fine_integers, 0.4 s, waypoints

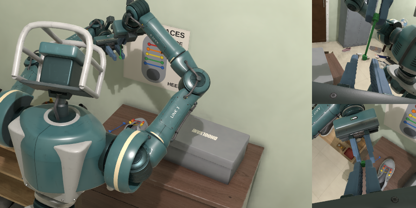R 473 49 472, 39 47 -79, 77 -64 0, 8. L 492 73 396, -59 -79 -15, -80 60 0, 23. Base. Camera -767 -612 1113, 78 32 -54, 42 -91 7
47254,4917,47236,-24755,-11556,-8503,753,49171,7339,39639,7953,-15873,6851,2285,0,0,0

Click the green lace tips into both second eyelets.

47218,4879,47206,-24750,-11516,-8575,503,48793,6725,39639,7978,-15868,6855,1466,0,-3,-4
